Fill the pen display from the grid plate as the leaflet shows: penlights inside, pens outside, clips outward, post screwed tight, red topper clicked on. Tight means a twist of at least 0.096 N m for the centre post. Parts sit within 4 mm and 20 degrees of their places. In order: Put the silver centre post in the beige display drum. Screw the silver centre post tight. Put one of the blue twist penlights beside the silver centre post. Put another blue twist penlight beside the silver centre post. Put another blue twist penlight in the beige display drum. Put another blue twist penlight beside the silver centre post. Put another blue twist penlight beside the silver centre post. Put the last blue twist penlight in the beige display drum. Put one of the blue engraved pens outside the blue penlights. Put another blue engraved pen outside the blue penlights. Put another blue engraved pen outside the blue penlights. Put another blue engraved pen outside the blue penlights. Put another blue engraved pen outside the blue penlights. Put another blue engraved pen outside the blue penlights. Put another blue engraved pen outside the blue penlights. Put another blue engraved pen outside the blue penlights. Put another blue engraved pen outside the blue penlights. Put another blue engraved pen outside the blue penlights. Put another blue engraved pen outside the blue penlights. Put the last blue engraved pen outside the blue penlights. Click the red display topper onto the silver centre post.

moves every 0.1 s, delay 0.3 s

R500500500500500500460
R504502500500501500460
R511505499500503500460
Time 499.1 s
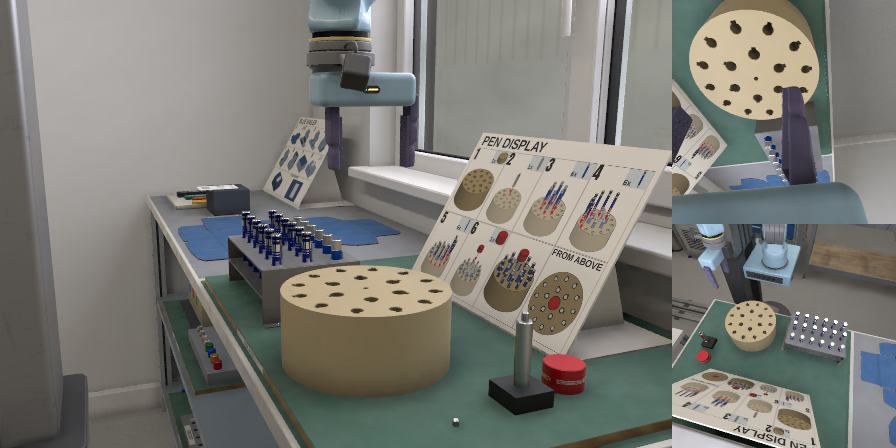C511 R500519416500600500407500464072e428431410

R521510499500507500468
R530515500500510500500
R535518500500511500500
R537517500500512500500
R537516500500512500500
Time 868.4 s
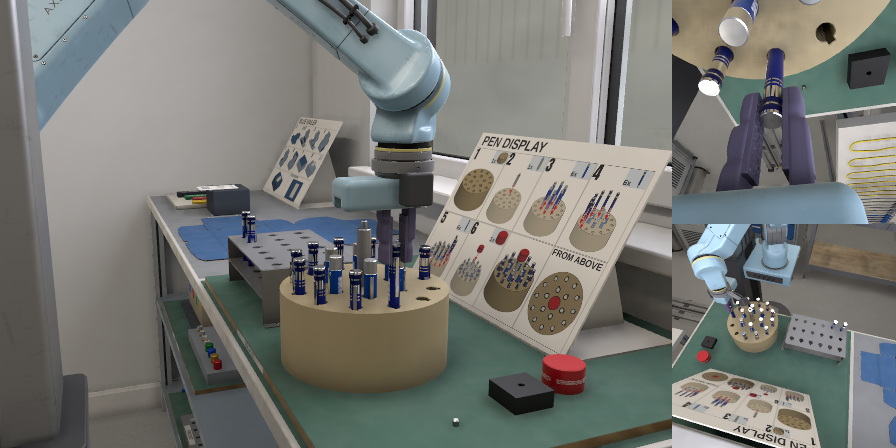C511 R517547426500600500593500537014e450451439

R500506500
R500506500
R500505500
R500505500
R500505500
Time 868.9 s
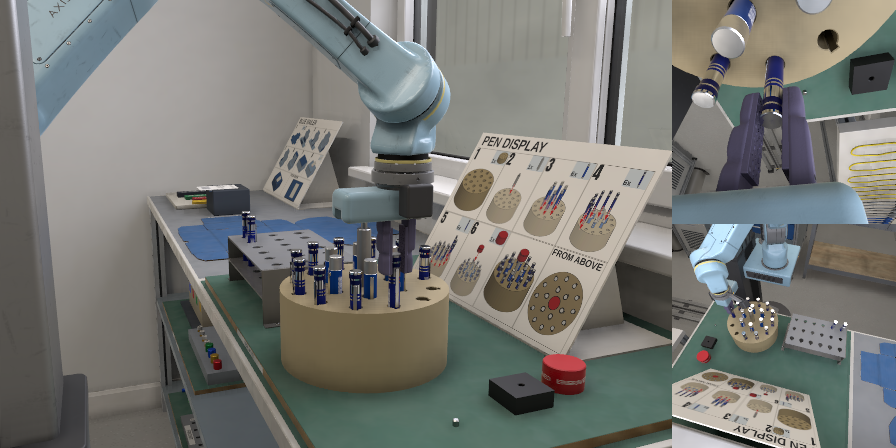C511 R517550426500600500593500537014e452453440

R500506500
R500505500
R500504501
hold
R500502500
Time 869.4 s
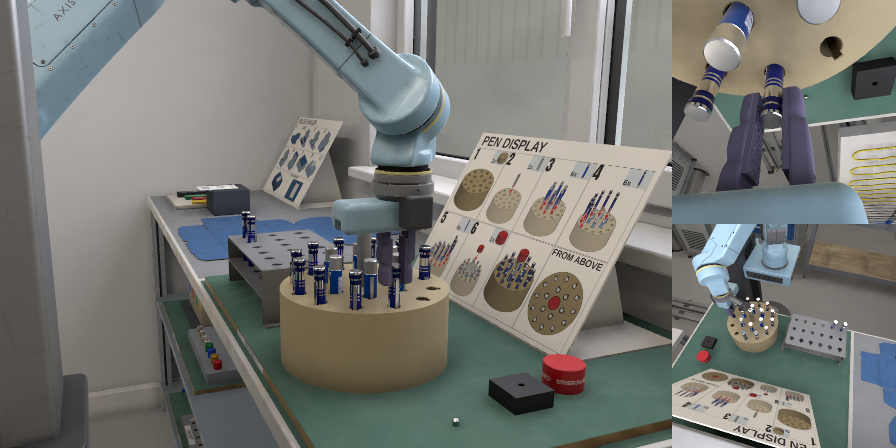C511 R517553426500600500593500537014e453454441

R500502500
R500502500
R500500500
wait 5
R500500500500500500514
R500500500500500500509
hold
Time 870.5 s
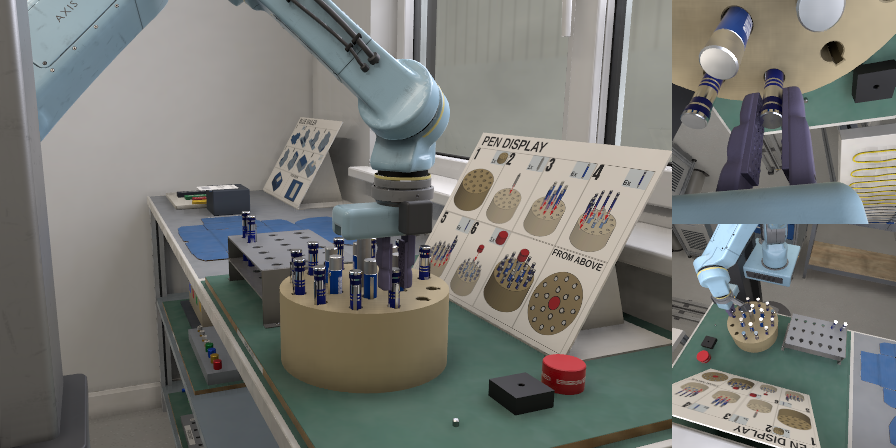C511 R517554426500600500593500537014e454455441

hold
R501500500
hold
R502499501
hold
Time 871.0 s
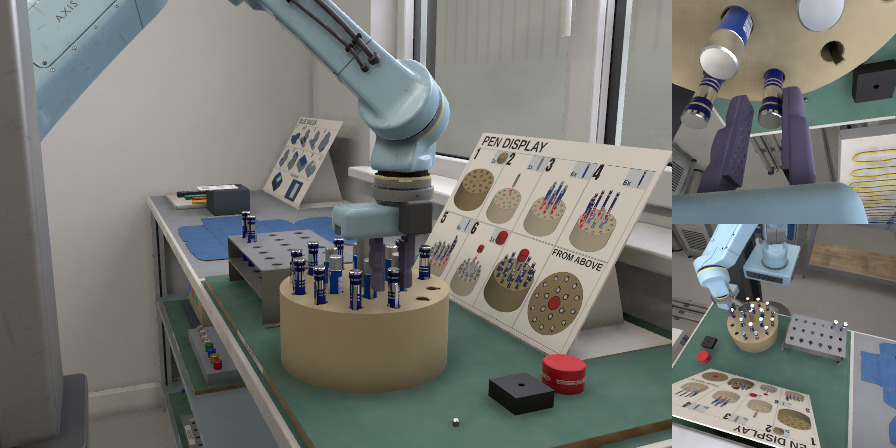C511 R517554426500600500593500537023e454455441

hold
hold
hold
R500493500
R500484500
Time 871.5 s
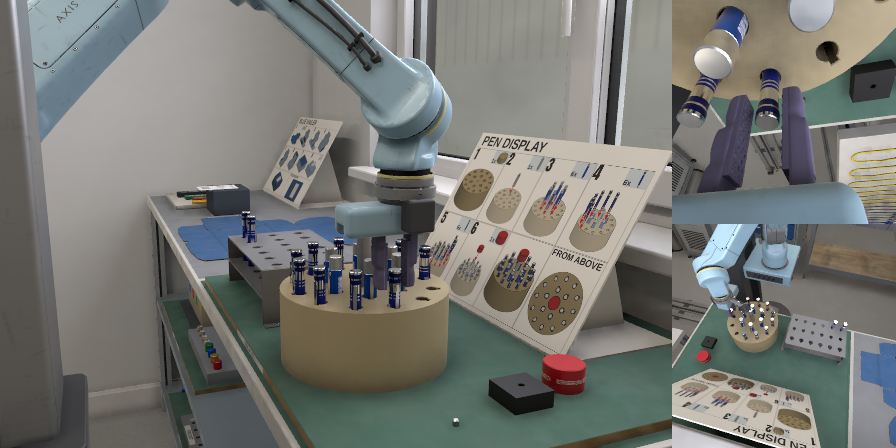C511 R518554427500600500593500537023e454455441

R499472501500499500500
R498464504500497500500
R493465512500494500500
R488472521500490500500
R483485529500487500500
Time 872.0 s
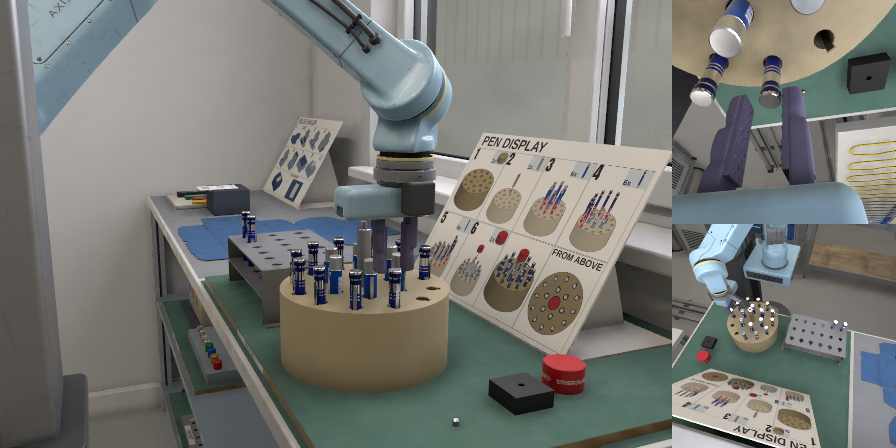C511 R518547427500600500593500537023e451452440

R479495534500484500500
R478500535500484500500
R478501535500484500500
R479501535500483500500
R479501535500483500500
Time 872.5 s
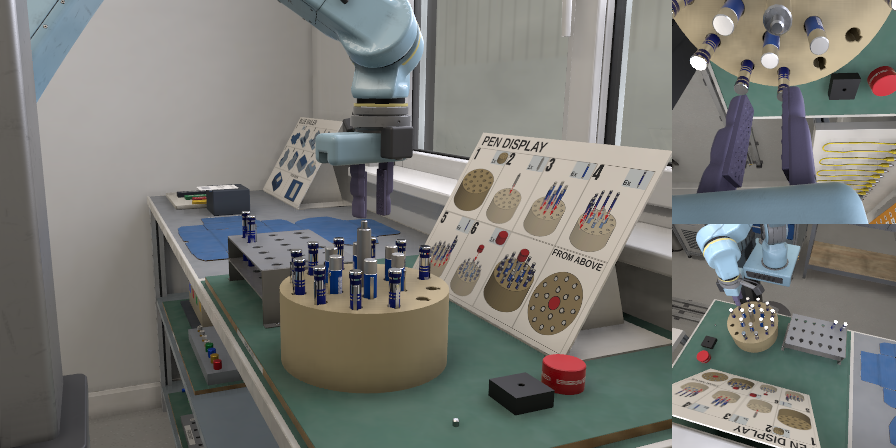C511 R511535439500600500583500555023e439445439

R478501535500483500500
R479501535500484500500
R479501536500484500500
R479501536500483500500
R479501535500483500500
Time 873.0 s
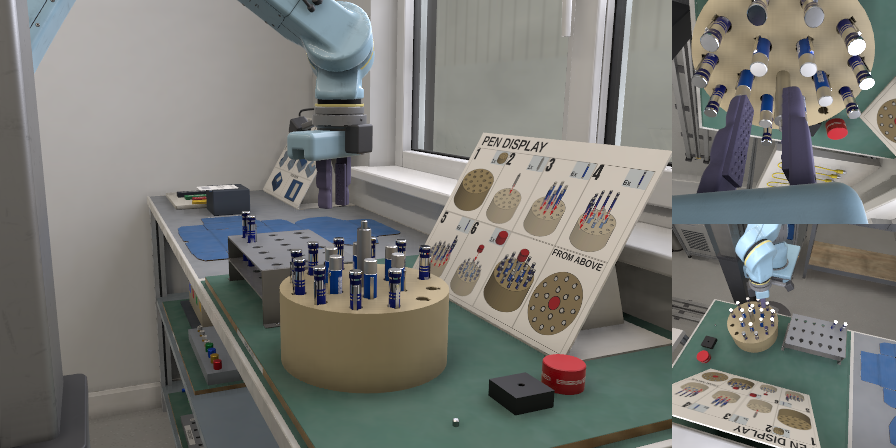C511 R499536458500600500562500579023e431443442

R479501536501483500500
R479501535501484500500
R479501535500484500500
R480502535500484500500
R479502536500483500500
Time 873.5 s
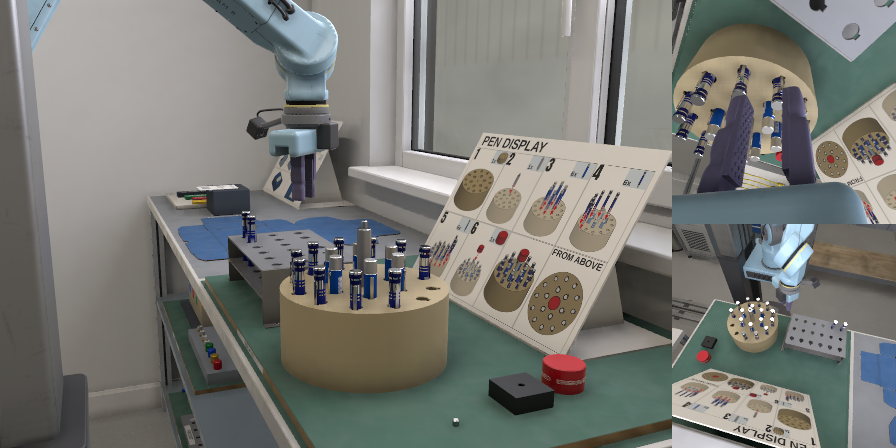C511 R487536478500600500534500594023e425443446

R479501535500483500500
R479501535500484500500
R479501536500484500500
R478501536500483500500
R479502534500483500500
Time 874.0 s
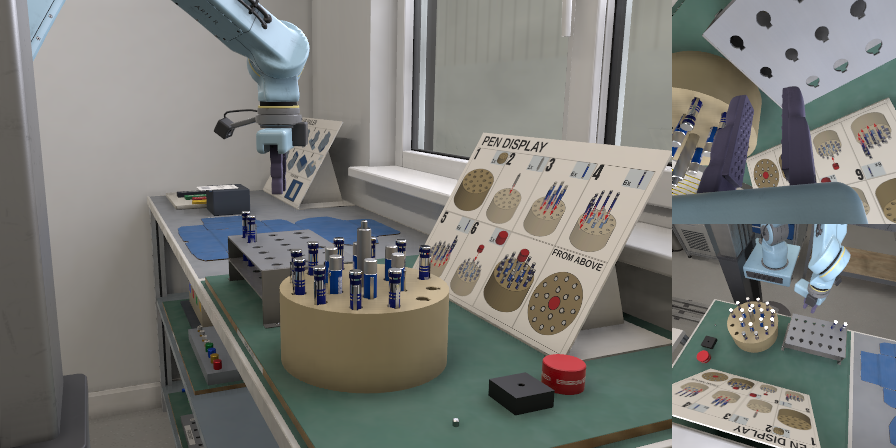C511 R476537497500600500503500600023e421446452

R480504533501484500500
R483514528501487500500
R489525520500491500500
R495526511500495500500
R498519503
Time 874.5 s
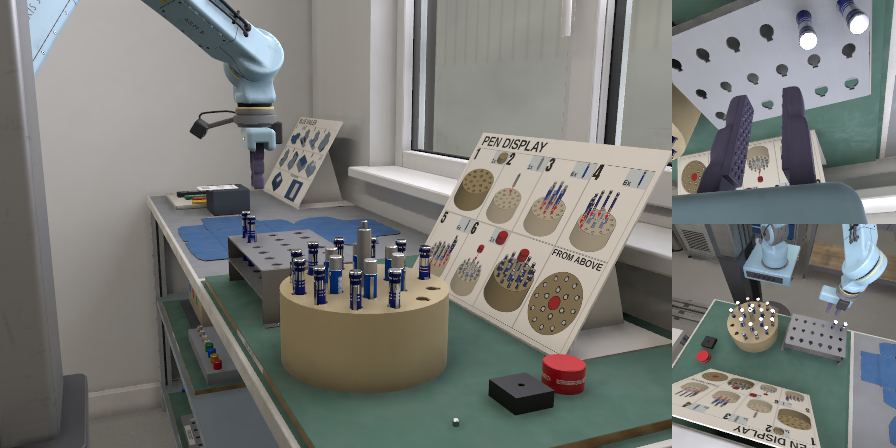C511 R465538517500600500472500596023e418451460

R500509499
hold
hold
hold
R500502500
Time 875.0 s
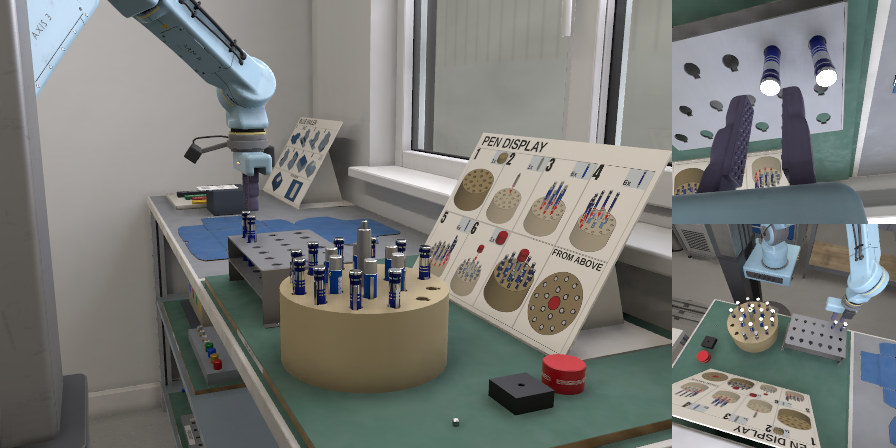C511 R461548522500600500464500593023e419457465

R500505500
R500509499
R500512499
R500513500
R500513500
R500510499
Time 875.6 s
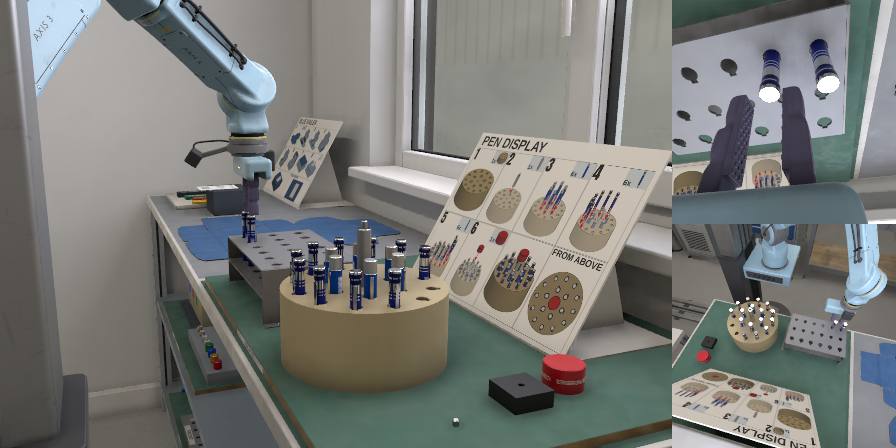C511 R461550522500600500464500593023e419457466

R500506498
R500502498
hold
hold
hold
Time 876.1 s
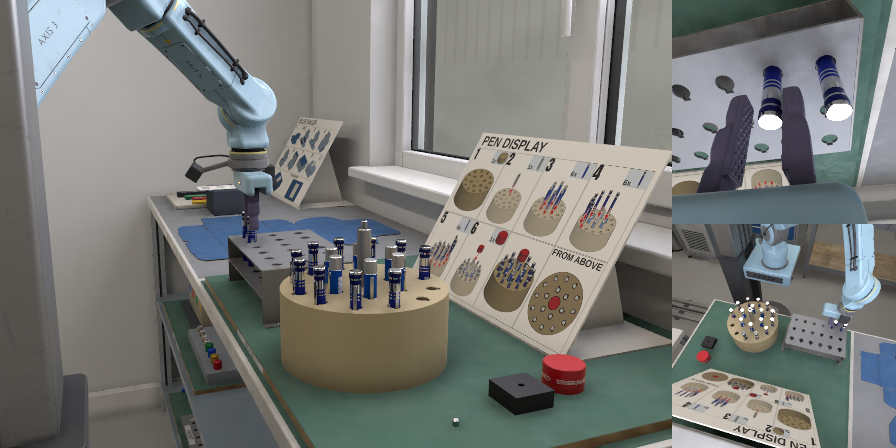C511 R461556521500600500464500593023e420459468

R500500500500500500486
hold
hold
hold
hold
hold
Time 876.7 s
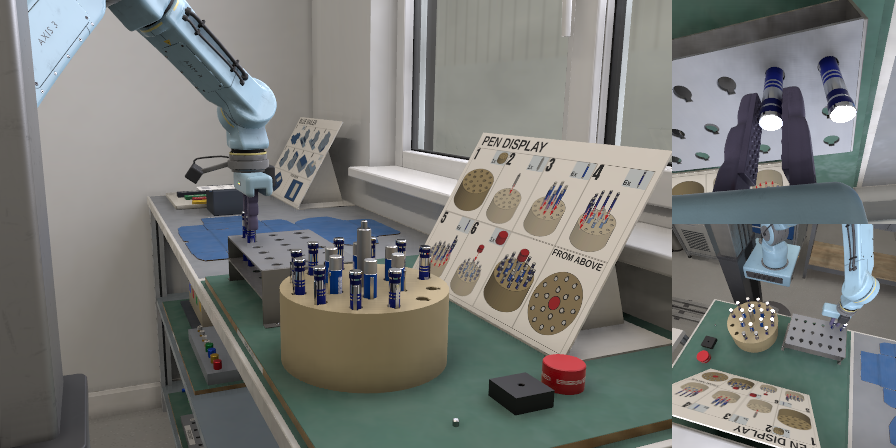C511 R462556521500600500464500593014e420459468

R500500500500500500495
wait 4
R500493501
R500484501
R501472500
R501463500
R500458500
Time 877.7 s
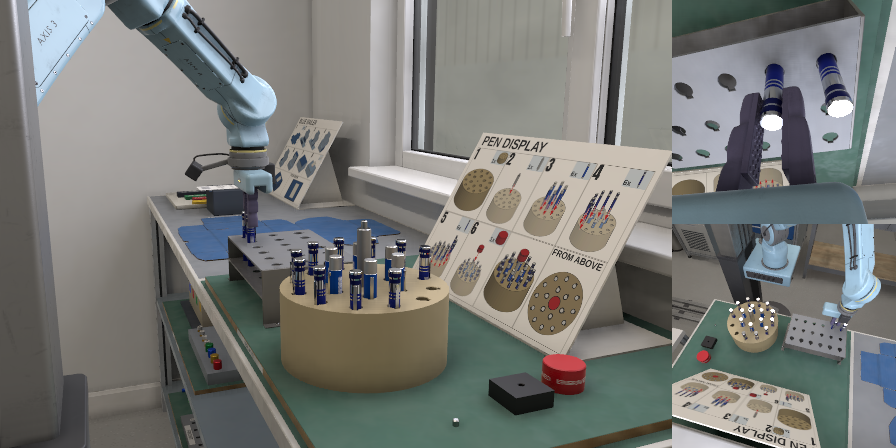C511 R462554521500600500464500593014e420459468

R499459500
R500459499
R502458497499501500500
R505461493499503500500
R509463488500504500500
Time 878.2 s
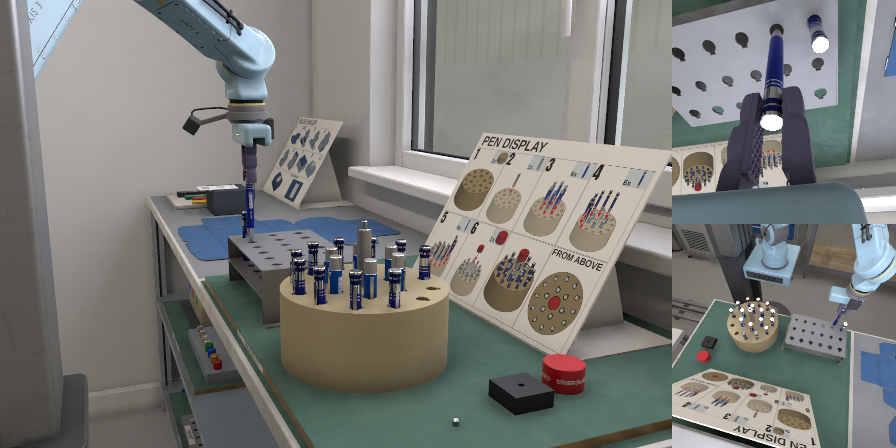C511 R462534521500600500464500593014e417452461

R514468481500506500500
R518474476500508500500
R521484472500510500500
R523491469500511500500
R525496467500511500500
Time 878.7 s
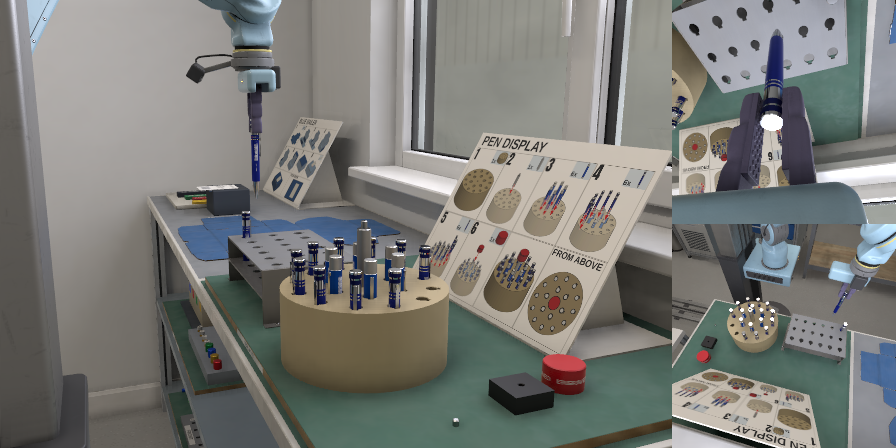C511 R466514514500600500472500596014e417446453

R526499467500511500500
R524500467500511500500
R524500467500511500500
R525500466500512500500
R524500467499512500500
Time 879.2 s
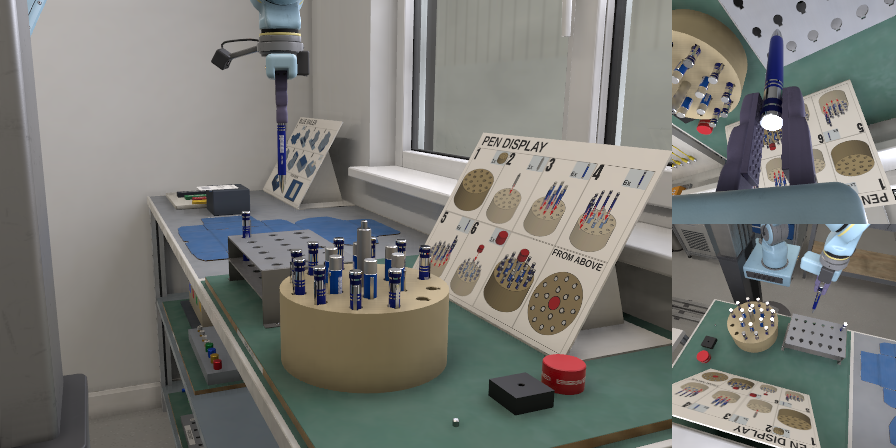C511 R479510497500600500492500600014e420441445

R524500466499511500500
R525500466500511500500
R525500466500511500500
R525500467500511500500
R525501467500512500500
